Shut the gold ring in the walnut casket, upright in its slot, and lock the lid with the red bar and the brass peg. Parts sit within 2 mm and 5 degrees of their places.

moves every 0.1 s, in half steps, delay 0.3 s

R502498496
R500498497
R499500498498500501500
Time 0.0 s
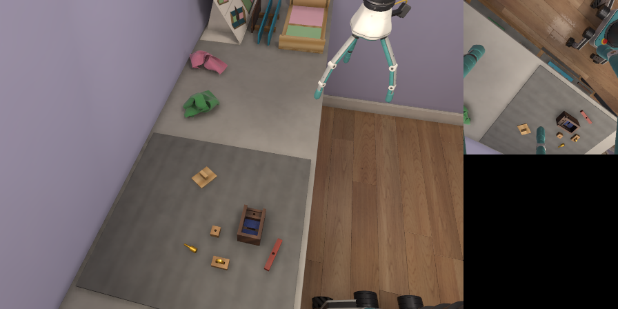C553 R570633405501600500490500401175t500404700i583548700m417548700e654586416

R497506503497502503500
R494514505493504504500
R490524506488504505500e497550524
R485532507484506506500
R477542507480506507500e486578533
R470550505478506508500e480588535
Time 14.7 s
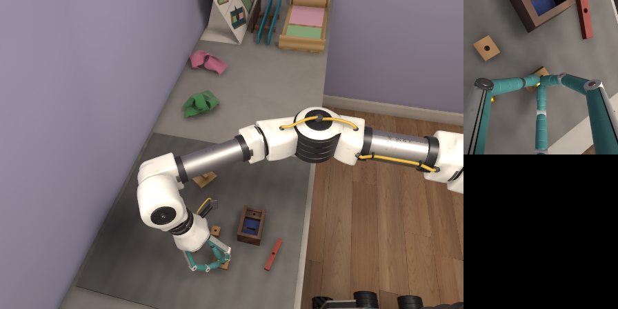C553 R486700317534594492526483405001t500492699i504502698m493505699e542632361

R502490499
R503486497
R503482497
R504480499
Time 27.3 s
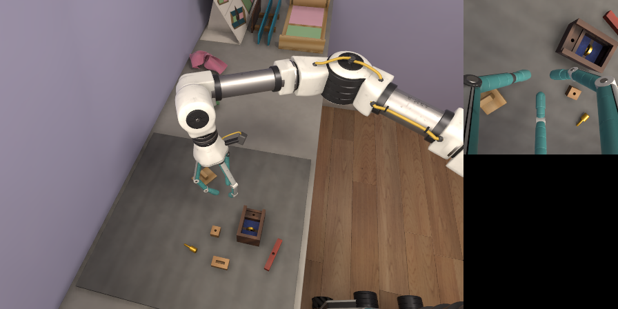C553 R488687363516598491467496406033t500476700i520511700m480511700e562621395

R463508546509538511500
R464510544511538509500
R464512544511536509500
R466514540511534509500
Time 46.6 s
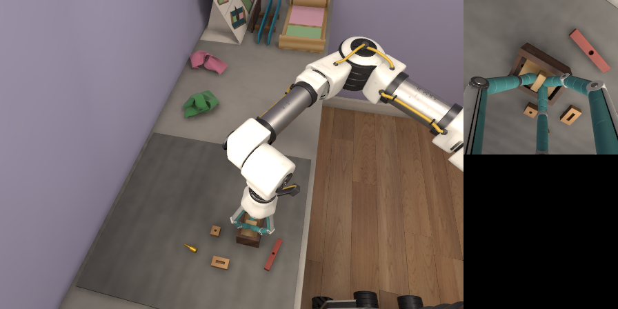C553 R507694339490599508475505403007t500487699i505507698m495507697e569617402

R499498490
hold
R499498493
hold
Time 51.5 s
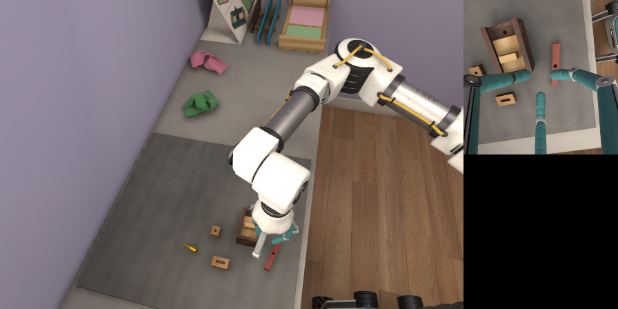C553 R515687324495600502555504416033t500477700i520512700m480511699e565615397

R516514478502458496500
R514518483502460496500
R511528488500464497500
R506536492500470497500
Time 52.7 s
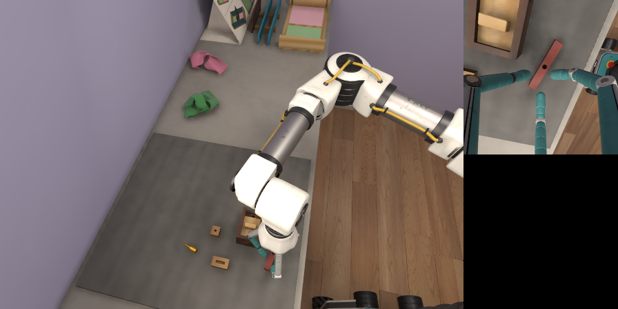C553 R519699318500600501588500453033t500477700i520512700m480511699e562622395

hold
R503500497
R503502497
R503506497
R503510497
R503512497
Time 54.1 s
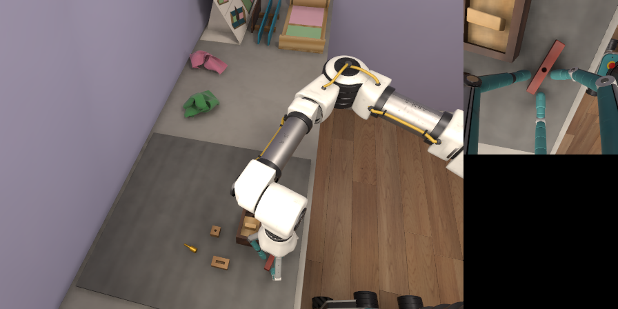C553 R519704318501600501588500453033t500477700i520512700m480511699e561624395

Rt500506500i495497500m504498500
Rt500512500i490494500m509495500
Rt500511500i490494500m510494500
Rt500504499i495497499m504498499
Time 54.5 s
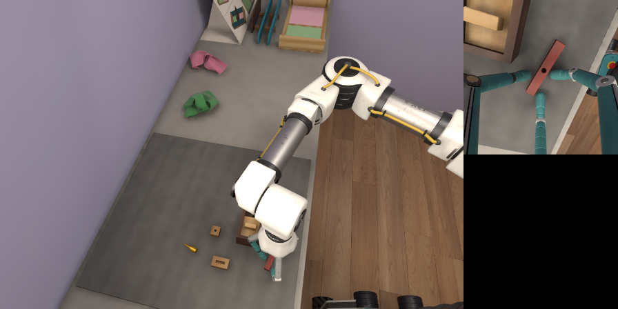C553 R519705318501600500588500453033t500477700i520512700m480511699e561624395

Rt500506497i493495496m506495497
Rt500511495i490492494m509492495
Ri492492496
R502498499t500512496i491492496m509493496
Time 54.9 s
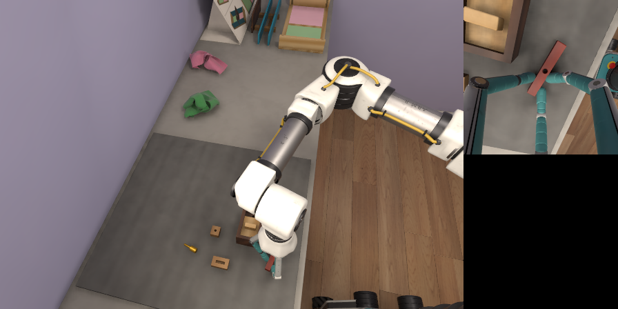C553 R519705318501600500588500453016t500484700i511508700m488508699e561624395

Ri494492498m506493498
Rt500511497
hold
Ri497491498m503492498
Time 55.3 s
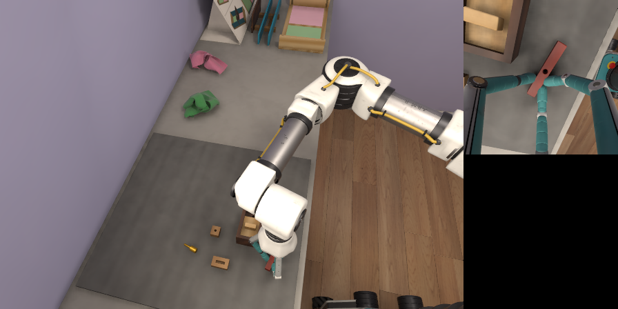C553 R519705318501600500588500453009t500486699i506507697m493507697e561624395

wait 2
R500496497
R500492497i498490497m503491497
R502484496e503488503
R503476497
R502464499500504500500i494493497m506494497
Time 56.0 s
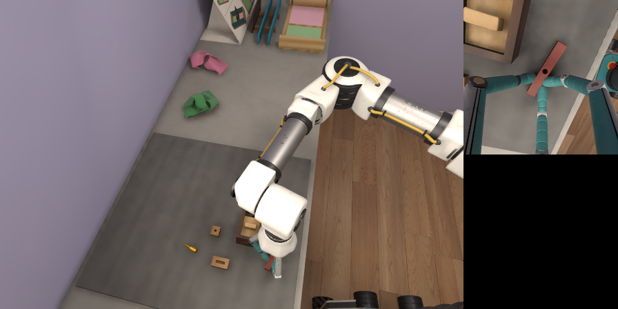C553 R519705318501600500588500453008t500485699i505507697m494507697e561624395

R500456500500508500500
R494446502500512500500
R491440505500516500500
R485442510501520502500
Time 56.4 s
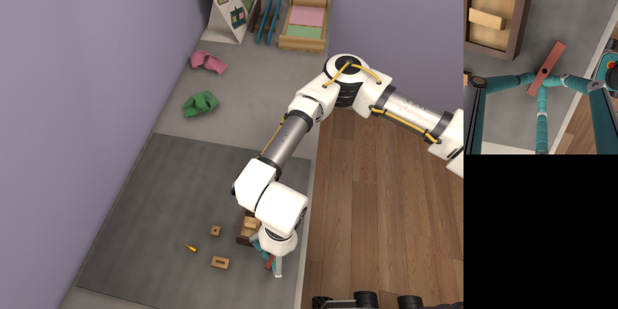C553 R519702318501600500588500453008t500485699i505506697m494506697e561622395

R481450514503526500500
R476460518502532499500
R470466521502538499500
R463470524500540500500
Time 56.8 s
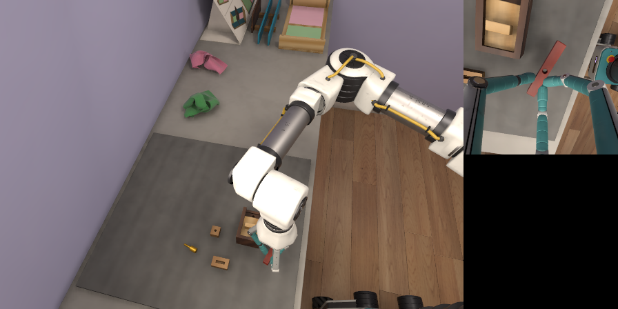C553 R518693319500600500584500446008t500485699i505507697m494507697e562619395

R458474528501542502500
R454476532501542502500
R452478533503542500500
R451482535503542500500
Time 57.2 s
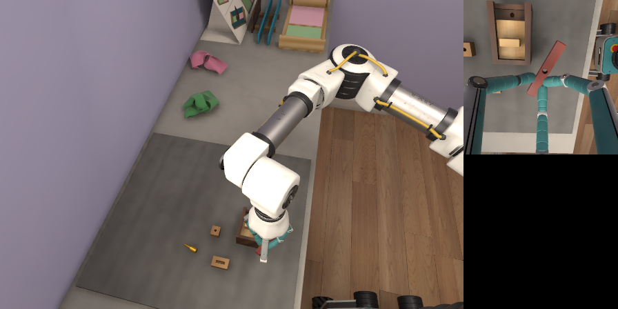C553 R513688322501600501573500431008t500485699i505507697m494507697e562616395

R449486536501542502500
R451490538501542502500
R452492539501542502500
R452496542501542502500
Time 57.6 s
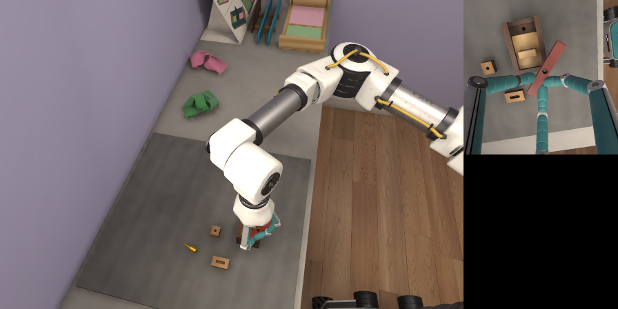C553 R506685328501600501555500416008t500485699i505507697m494507697e562615394

R449500545501542502500m505492497e495498494
R447506549501542502500
R445508550501540502500
R447512552501540502500m505494497
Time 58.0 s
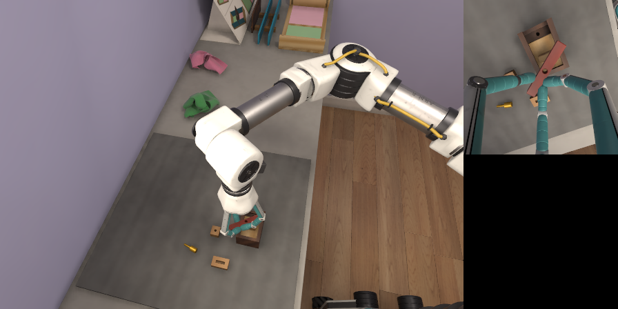C553 R498683334501600501534501406008t500485699i505507697m494507697e562615394

R450514552500540500500
R457516548500542500500
R466518543503542500500
R478522535503538500500
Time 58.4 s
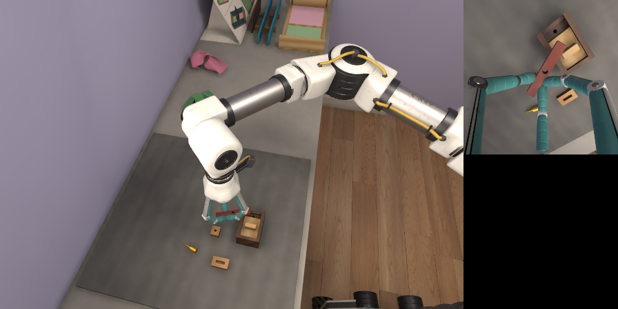C553 R489685342501600501512501401008t500485699i505507697m494507697e561615392

R488528529503532500500
R494536521501526502500
R499540517501520502500
R502538509
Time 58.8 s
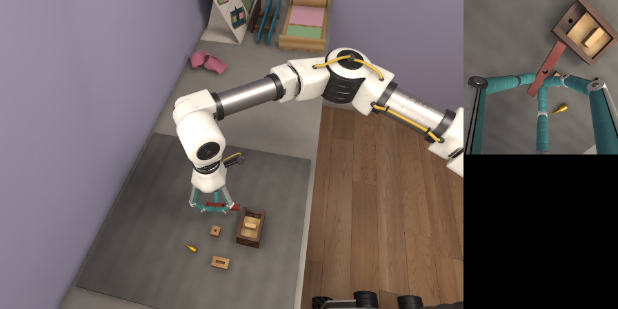C553 R483688349502600501490502401008t500485699i505507697m494507697e559617391

R504530502500506500500
R506522498
R506514498
hold
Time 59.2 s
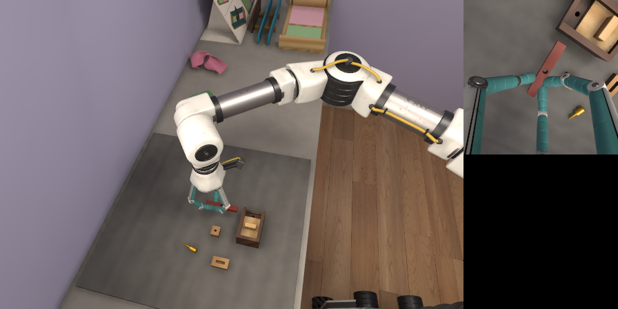C553 R482694353502600501477502403008t500485699i505507697m494507697e560619392

hold
hold
hold
hold
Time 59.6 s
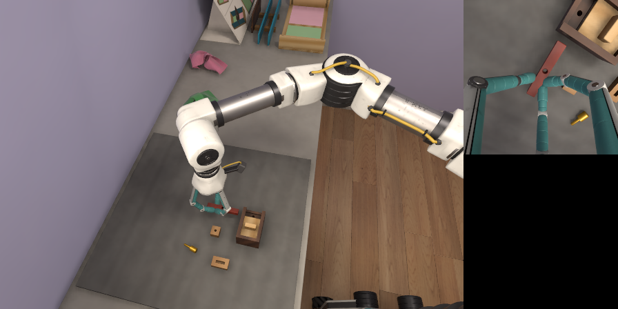C553 R482698353503600501476502403008t500485699i505507697m494507697e560621393

R503496497
R505496496
R507496496502502499500
R507498496503502497500
R507498496
R506498495505500496500
R509496495
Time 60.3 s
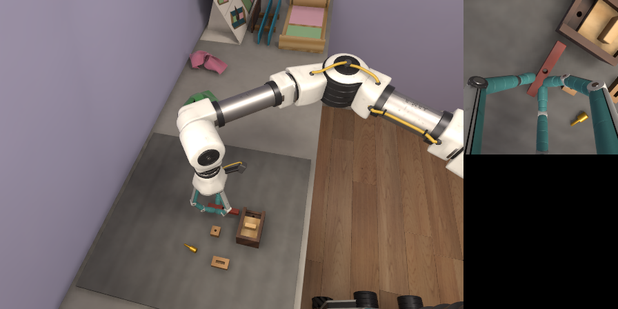C553 R483698353503600501476502403008t500485699i505507697m494507697e560621393

R509496495505500496500
R509498495
hold
hold
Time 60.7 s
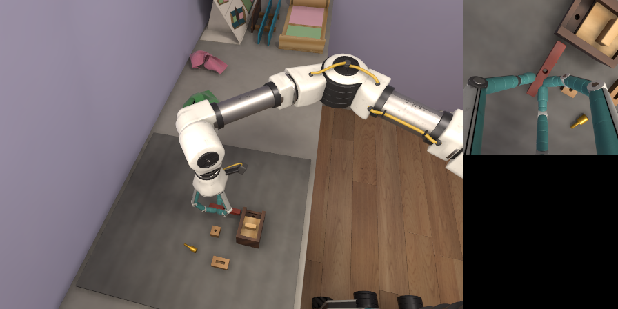C553 R484698352504600503476504403008t500485699i505507697m494507697e559621392

hold
hold
hold
hold
hold
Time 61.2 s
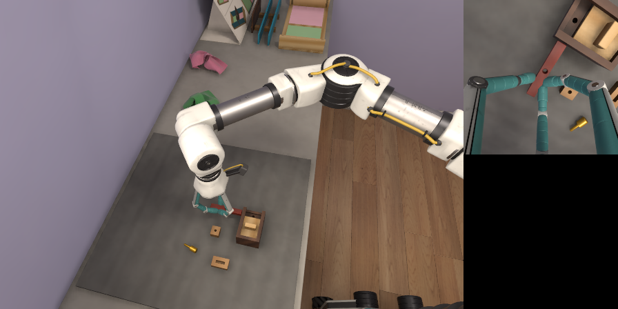C553 R485698352506600504476506403008t500485699i505507697m494507697e559621391

R503496497
hold
R505496496
hold
R507496496
R507496496
R509496495
R509498495
R510498496
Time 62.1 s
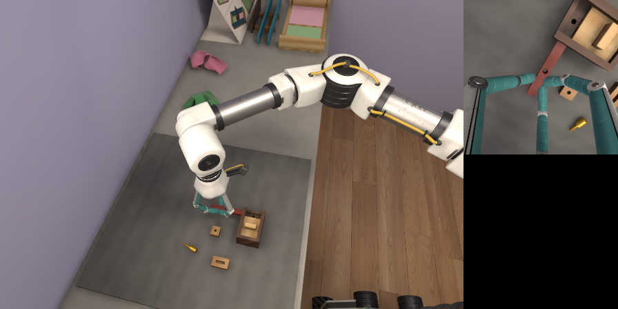C553 R485698352506600504476506403008t500485699i505507697m494507697e559621392

R510498496
R510498496
hold
hold
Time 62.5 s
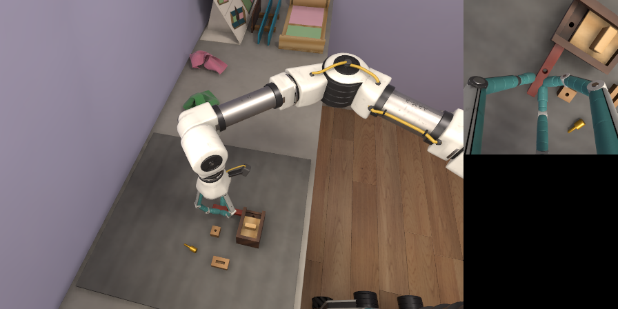C553 R486698352506600504476506403008t500485699i505507697m494507697e560620392

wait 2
R503496497
R506496498
R507496496
R510496496
R510498496
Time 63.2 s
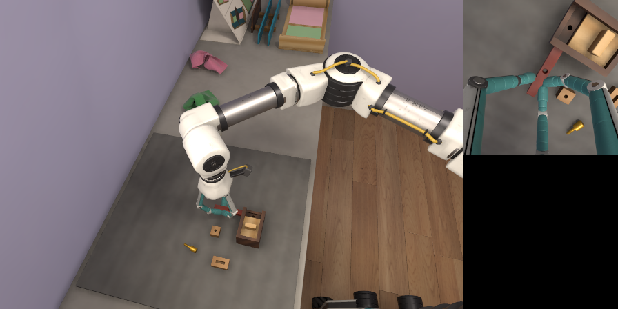C553 R487698351506600504476506403008t500485699i505507697m494507697e560620393

R513498497
R515498495
R515496495
R515496495
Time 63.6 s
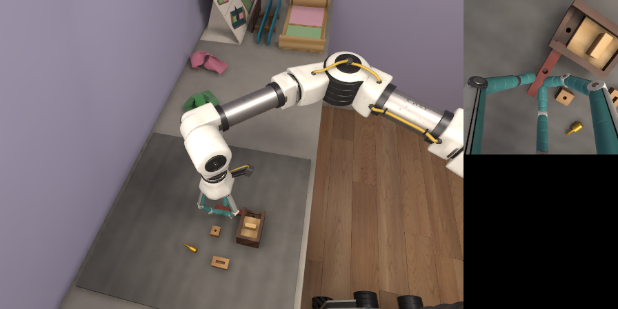C553 R488698351506600504476506403008t500485699i505507697m494507697e561620393

R515496495
R515498495500500497500
R513498494
R513498494
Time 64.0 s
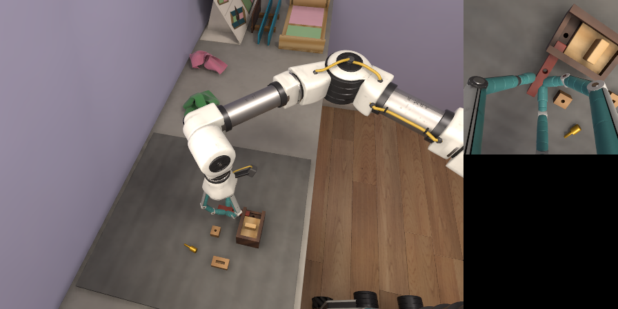C553 R490698351505600504476506403008t500485699i505507697m494507697e562620395

hold
hold
hold
hold
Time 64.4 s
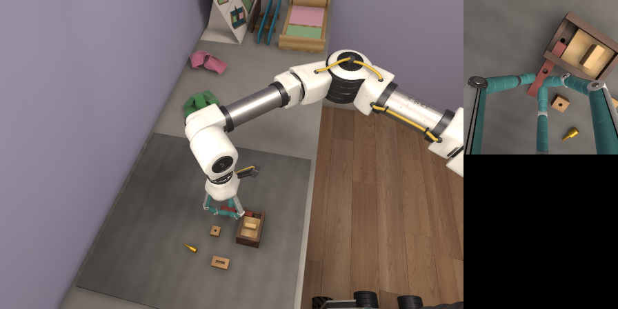C553 R492698350507600504476506403008t500485699i505507697m494507697e562620395

hold
Rt500506499i497496499m503497499
R503496497t500499500i500500501m501500500
Ri501500500m499500500
Rt500498500i501501500m498501500
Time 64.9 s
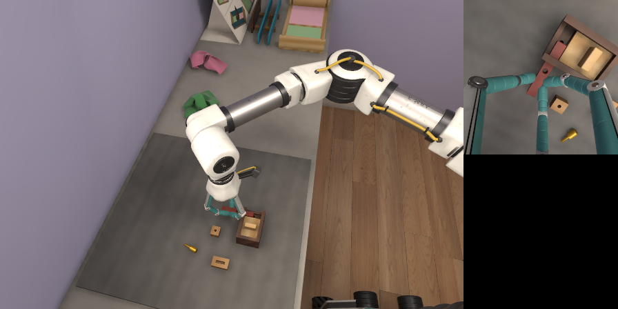C553 R493698350507600504476506403008t500485699i505507697m494507697e562620395

Ri502501500
Ri502501500
Rm499500500
hold
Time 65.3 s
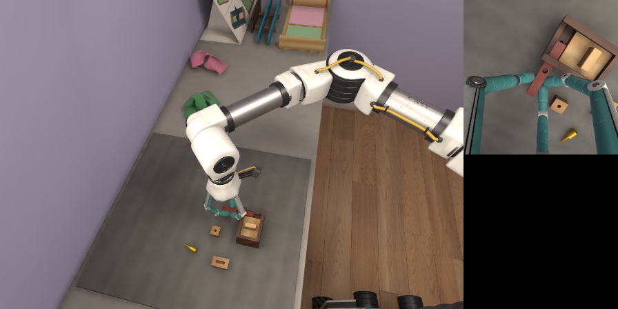C553 R493698350507600504476506403012t500483700i506508698m493508697e562620395

Rt500497500i502501500m497501500
hold
Ri505502500m496501500
Ri506501501m495501501
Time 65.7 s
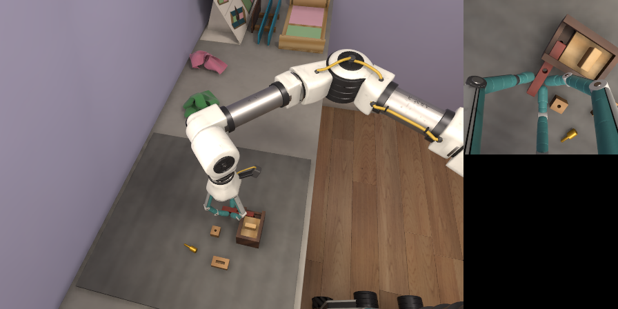C553 R493698350507600504476506403014t500482700i508509698m492508697e562620395

R502496496i506500502m495501502
R500492497i505500502m496501502
R497486497t500499500i504501501m496501501
R496482498i503501500
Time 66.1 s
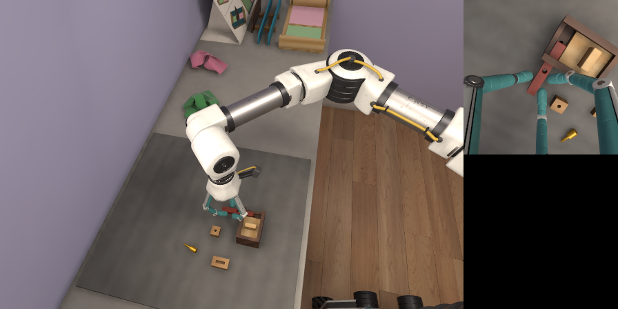C553 R493698350507600504476506403023t500480700i513510698m487510698e562620395

R497480500t500496500i505502500m495502500
R498484501500496503500t500495500i505502500m495502500
R498488504500490503500i504502500
R499488508497480503500
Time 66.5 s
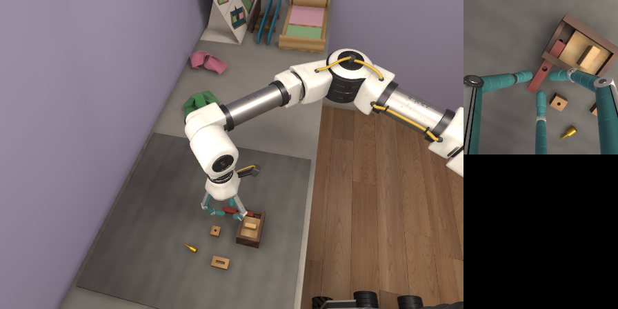C553 R492696350507600504476506403029t500479700i518511700m482511699e562620395

R499488511497474503500m499501500
R499488514497470503500
R497490515497466503500
R497492515497466503500e512496511
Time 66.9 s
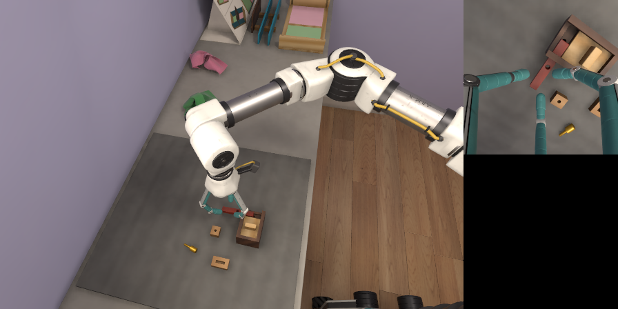C553 R492694351505600504482505402039t500474700i523513700m478513699e563619395

R497494515497466503500t500496500i504502500m496502500
R499496517497466503500
R497498515497466503500
R496502517497466503500
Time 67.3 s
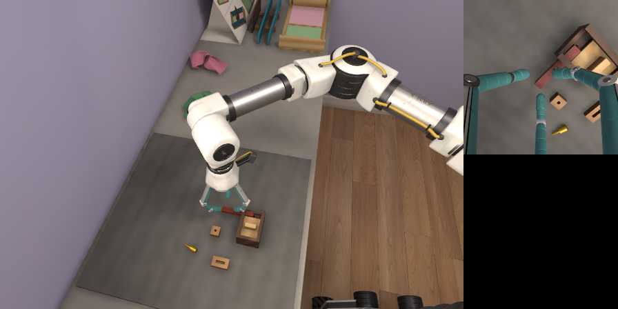C553 R491693354504600503500503400040t500474700i523513700m477513699e564619397

R496504517497466503500
R497504515497466503500
R498504513497472503500
R498504510498478501500
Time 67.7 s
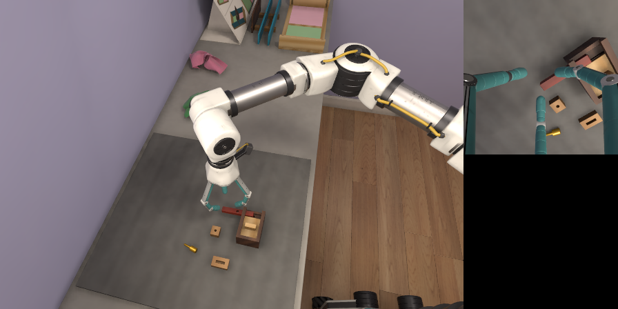C553 R490694357502600501518501402048t500470700i527515700m474515699e566619399

R500502506498486501500
hold
R502498499
hold
